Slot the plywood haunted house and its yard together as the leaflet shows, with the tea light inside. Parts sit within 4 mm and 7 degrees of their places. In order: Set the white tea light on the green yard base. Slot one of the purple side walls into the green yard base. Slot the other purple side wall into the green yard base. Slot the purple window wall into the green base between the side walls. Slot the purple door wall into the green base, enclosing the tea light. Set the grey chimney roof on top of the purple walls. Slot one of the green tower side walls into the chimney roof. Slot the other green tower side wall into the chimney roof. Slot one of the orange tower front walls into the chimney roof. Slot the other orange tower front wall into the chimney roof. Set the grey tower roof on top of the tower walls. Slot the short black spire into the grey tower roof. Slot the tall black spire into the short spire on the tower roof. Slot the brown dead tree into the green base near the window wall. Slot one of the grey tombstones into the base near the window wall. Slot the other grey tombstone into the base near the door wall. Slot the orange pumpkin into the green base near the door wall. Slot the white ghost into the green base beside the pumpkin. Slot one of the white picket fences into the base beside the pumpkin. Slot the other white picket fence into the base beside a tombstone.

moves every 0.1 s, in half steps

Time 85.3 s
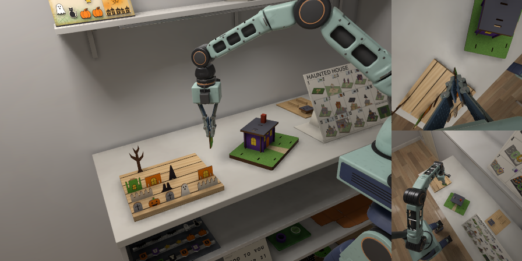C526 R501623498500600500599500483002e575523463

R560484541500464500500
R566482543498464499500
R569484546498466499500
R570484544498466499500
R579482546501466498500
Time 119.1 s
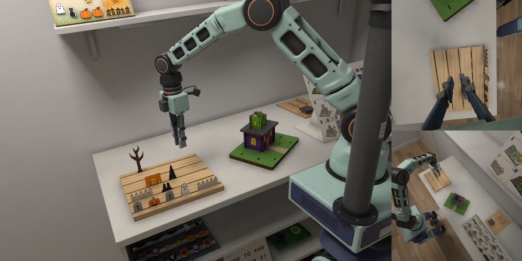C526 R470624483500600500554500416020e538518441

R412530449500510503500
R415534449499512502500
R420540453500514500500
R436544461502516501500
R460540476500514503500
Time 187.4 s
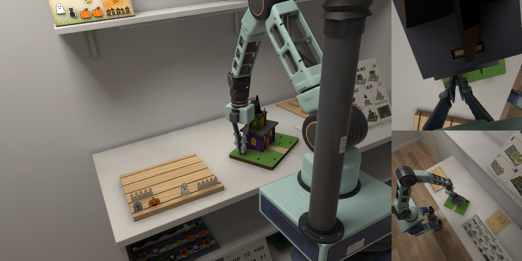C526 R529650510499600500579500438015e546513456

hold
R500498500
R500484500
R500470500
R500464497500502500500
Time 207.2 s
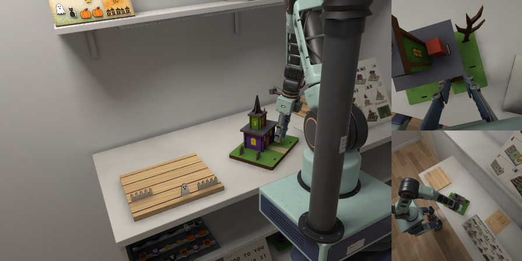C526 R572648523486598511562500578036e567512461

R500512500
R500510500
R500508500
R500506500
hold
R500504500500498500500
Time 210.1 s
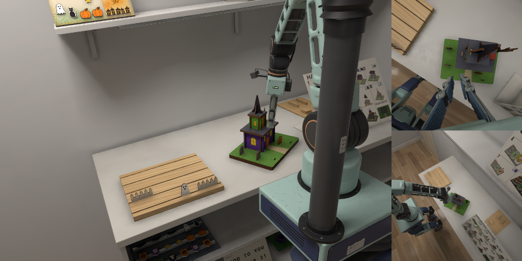C526 R555621500492599507525495597019e567496428

R423512430497476495500
R421510435497478497500
R418510438497480497500
R417508440498482496500
R415508443498482499500
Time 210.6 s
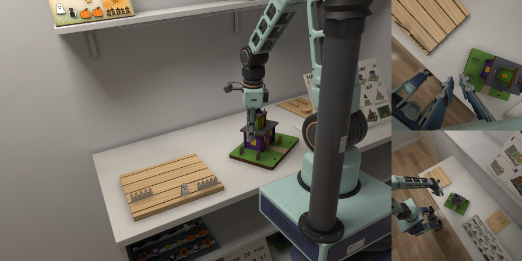C526 R533623482496600505506495600019e565495421

R412508446498484499500
R413508447498484499500
R412508449498484499500
R409508449497486500500
R409510449497488500500
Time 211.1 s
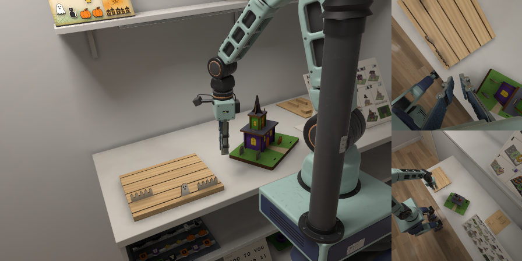C526 R508626468497600503491496600019e559496421

R409510449498486499500
R411510450498486499500
R411514450498484499500
R412518452497480500500e441518510
R418526454496476499500e438522511
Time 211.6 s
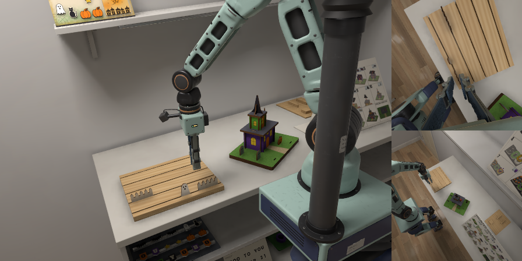C526 R484630455499600501475498597019e545500425

R429532460497474497500
R454532474498478499500
R478528486497484500500
R494522498499492502500
R499516502
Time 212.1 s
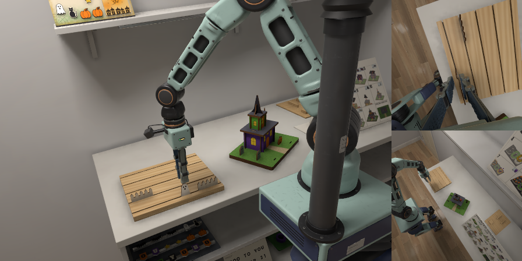C526 R475637450501600500461501592019e533505428

R500508500
hold
hold
hold
hold
R502520501
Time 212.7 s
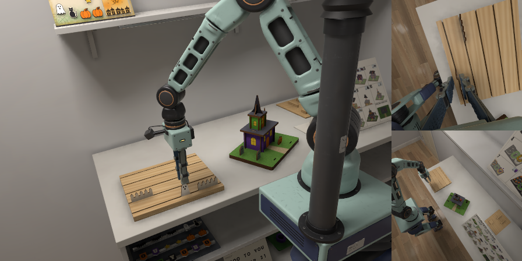C526 R475638450500600500461500592019e533506429

R503538500
R500544500
R500540500500500500480
R502526501
R500512500
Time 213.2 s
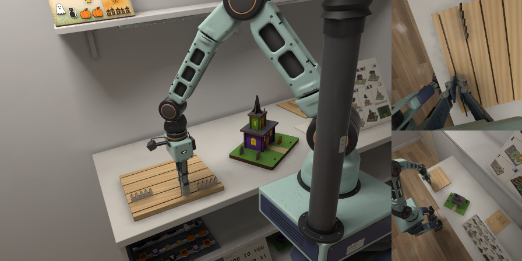C526 R475648450501600500461501592003e527510432

hold
R501502498
hold
hold
R500486500
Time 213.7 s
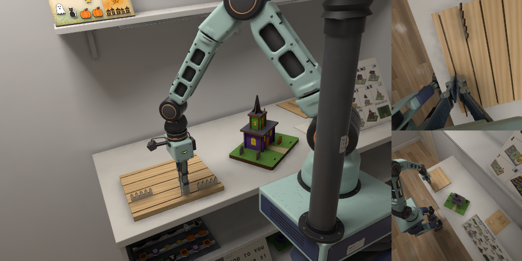C526 R475648450501600500461500592002e527510432

R502464501500498500500
R515440507500494500500
R528426516500490500500
R549428529498488499500
R566438540498488499500
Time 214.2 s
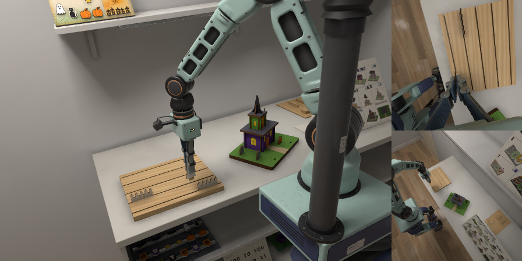C526 R483631455500600500454500589002e540502428

R578452548498490499500
R583464550501492498500
R586474550501492498500
R585478551500492497500
R584482553500494497500
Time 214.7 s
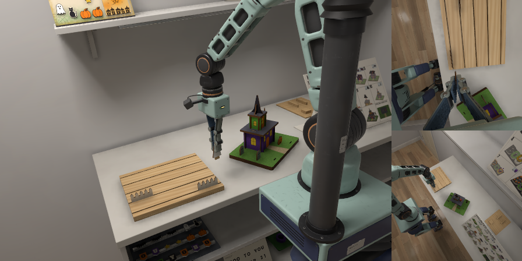C526 R507622468500600500447500584002e556497424

R585484551501496498500
R589486552501494498500
R588488554501494498500
R585490554500494497500
R585490554500494497500
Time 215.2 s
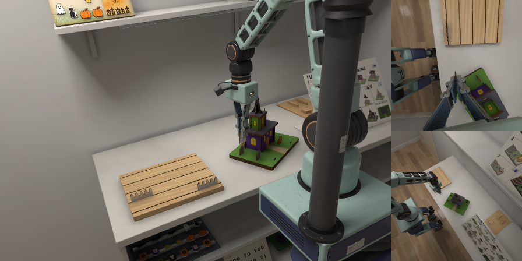C526 R531618483500600500442501581002e564495422

R584490559501494498500
R583490560501494498500
R579490562501492498500
R576488565501492498500
R574486568501492498500
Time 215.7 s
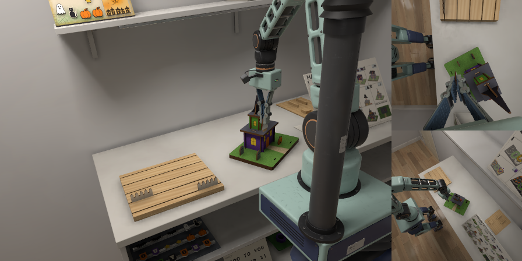C526 R553615500500600500436500577002e567496428

R571484571501492498500
R566484577501490498500
R559484585501490498500
R550488590500490500500
R543498589500488500500e497530568
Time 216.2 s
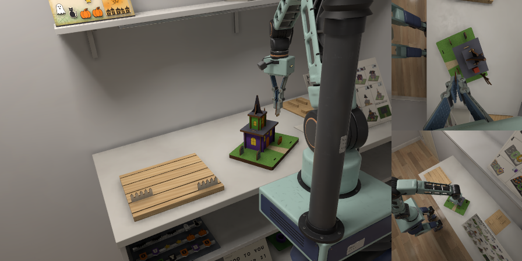C526 R570611523500600499429501571002e568501443

R536524581503488500500
R528550569503488500500
R520574551503490500500
R513590534503490500500
R507594519
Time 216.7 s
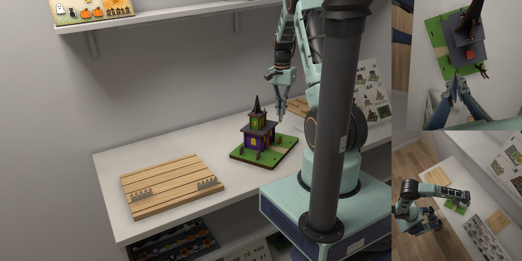C526 R576629538501600499422501563002e569512462

R505588510503496500500
R500568503
R498544499
R498524499
R501516498
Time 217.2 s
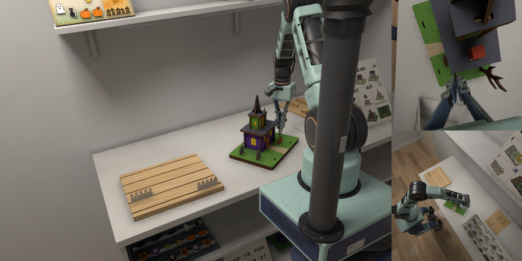C526 R577643538501600501421500562002e569519469

R501508498
hold
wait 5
R500502500
R500504500500500497500
R500506500
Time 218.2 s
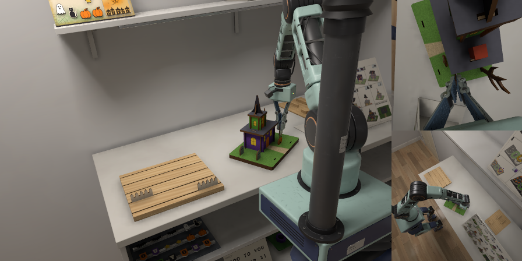C526 R577644538501600501421501562002e569519470

R500508500
R500510500
R500512500
R500512500
R500510500
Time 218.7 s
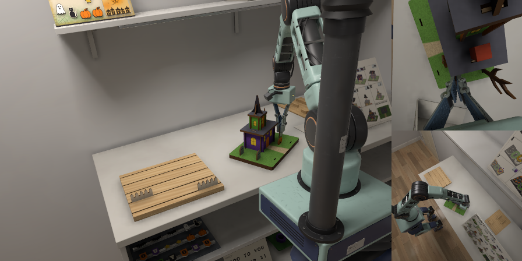C526 R577647538502600500421501562002e569520471

R500510500
R500510500
R500506500
hold
hold
R500500500
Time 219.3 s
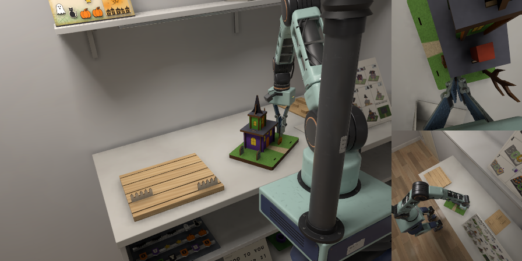C526 R577648538502600500421501562002e569521472

hold
hold
hold
R500500500500500500514
R500500500500500500506
hold
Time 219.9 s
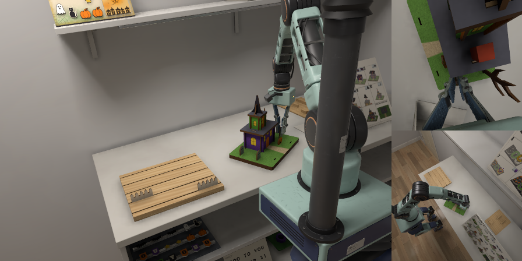C526 R577648538502600500421501562012e569521472

hold
hold
R500486500
R500468500500502500500
R500440497500504500500
R500418494500504500500
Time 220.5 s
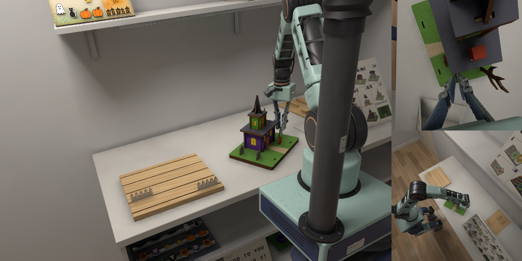C526 R577641538502600501422501563012e569518468

R494414479500508500500
R485424459499512502508
R476448435497512500500
R471472417498512499500
R466494408500514500500
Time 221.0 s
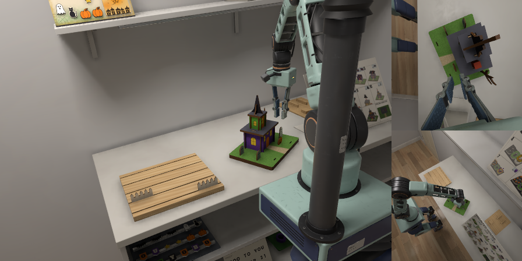C526 R572624524502600501429501570020e568505451

R461508407499514502500
R450512410497512500500
R440512420497512500500
R431510423497512500500
R428508428499510502500
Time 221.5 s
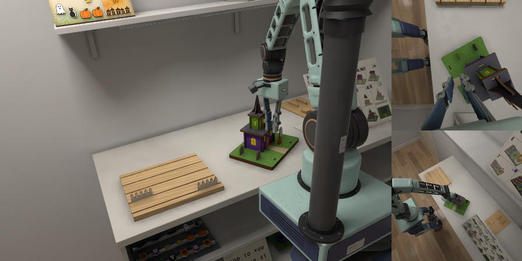C526 R557626501502600500438501579020e565498435

R424508432499510502500
R420508434497510500500
R417508437497508500500
R416508441499508502500
R415508443499508502500
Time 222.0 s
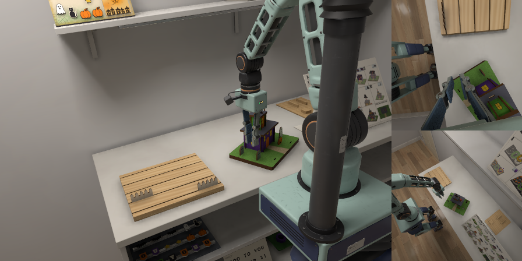C526 R535628483502600500445501584020e562497427

R412508446499506502500
R412508446499506502500
R410510445499508502500
R415514446499508502500
R416520447499508502500
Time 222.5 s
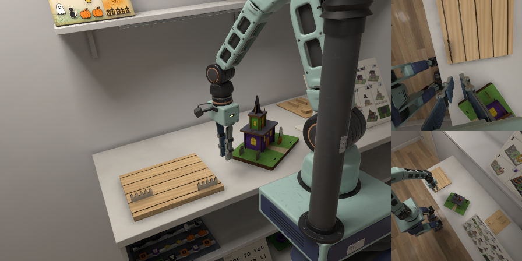C526 R510631468502600500451501587020e554498427

R422526449499512502500e451514503
R428530458500514503500
R454532471500510503500
R479530487499506502500
R493524496499504502500
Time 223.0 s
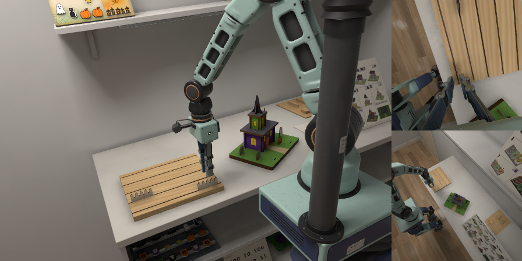C526 R495639458502600499460501592020e542502429

R498516499
R500508500
hold
hold
hold
hold
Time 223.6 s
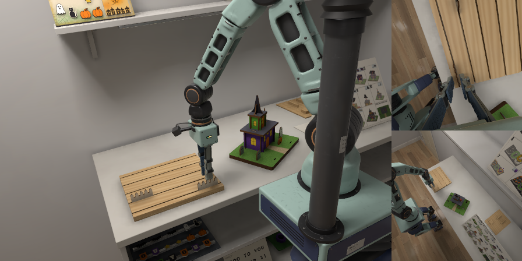C526 R495641458501600499461501592020e540503430

R500516500
R500534500
R500542500
R500536500502500501480
R500524500
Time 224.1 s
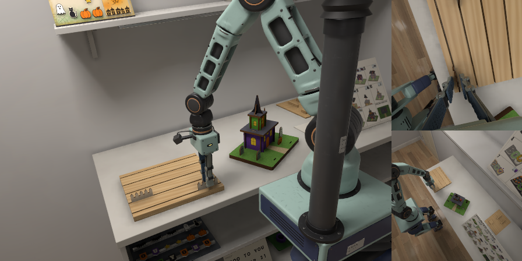C526 R495649458501600500461501592020e535506433

R500510500
R500504500
hold
hold
R500484500
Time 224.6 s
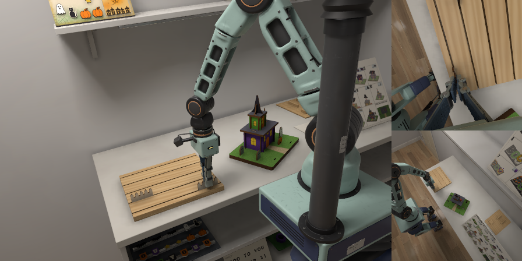C526 R494651458500600500461500592003e535507434

R503468500500498500500
R515460505500494500500
R532462512500488500500
R559468524500486500500
R582476533498488499500
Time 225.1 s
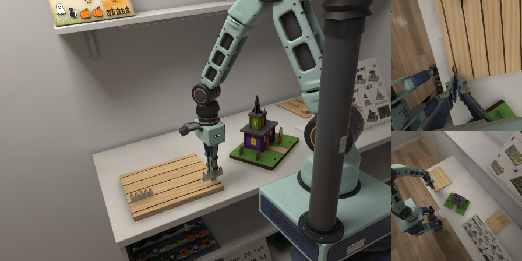C526 R502641461500600500454500589003e545501430

R592486537498490499500
R594494535501492498500
R592498537501490498500
R594500541501488498500
R592502547500488497500
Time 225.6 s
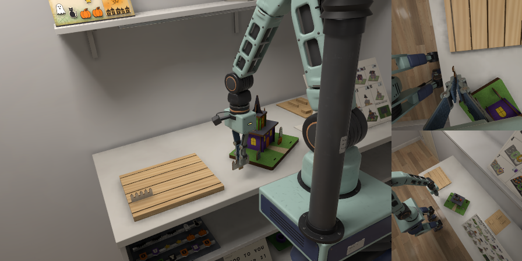C526 R528639471500600500445500584003e558498430

R586502550500488497500
R581500556501488498500
R580500560501488498500
R579502565501488498500
R575504569501488498500
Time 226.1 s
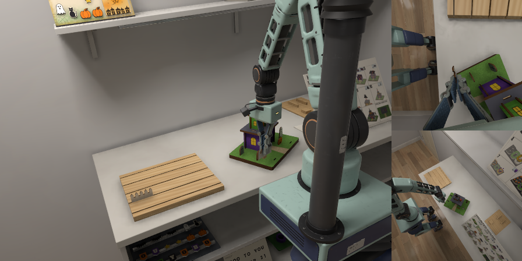C526 R551640487500600500436500577003e565499437

R571502574501490498500
R570502575501490498500
R567502578501490498500e514520549
R563502577501492498500
R562502579501492498500
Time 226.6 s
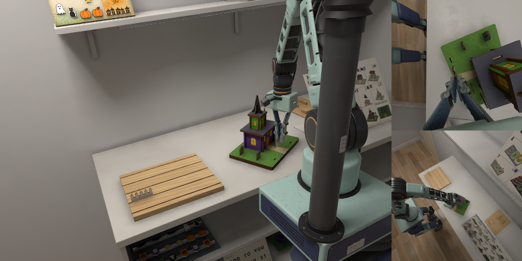C526 R570640508500600499429501570003e570505450

R563506577503490500500
R557510569503490500500
R546514557501490498500
R529518537501490498500
R513520516503492500500
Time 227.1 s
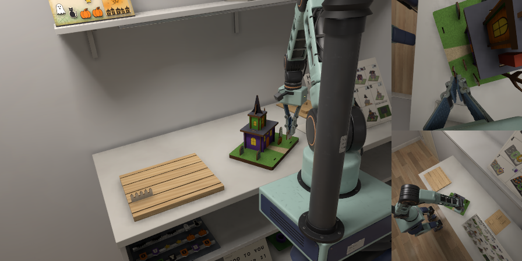C526 R584644525500600499422501563003e577512462

R502516504
R499512502
R500508500
hold
hold
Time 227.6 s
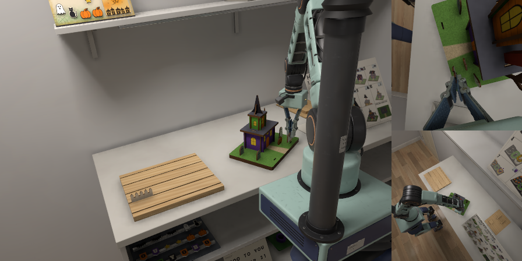C526 R584646525500600501421500562003e577514464

hold
hold
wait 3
R499502502497500500500
R499506502
R500510500
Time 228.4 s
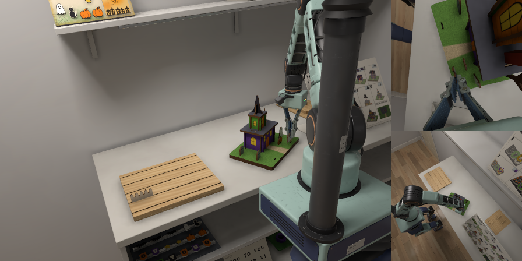C526 R584647525500600499421501562003e577514465

R500510497
R500512497
R500512500
R500512500
R500510500
